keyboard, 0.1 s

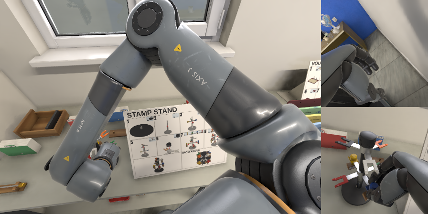R -219 511 217, -37 93 9, 24 0 97, 12, tips 16 30 123, 24 57 125, 6 60 124, -14 43 57. L -549 362 -16, 0 100 0, -8 0 100, 42, tips 16 -18 123, 26 -76 124, 6 -76 124, -13 -40 67. Base. Camera 624, 0 72 70, 100 0 0

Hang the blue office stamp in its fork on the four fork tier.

R> x12 L> x1
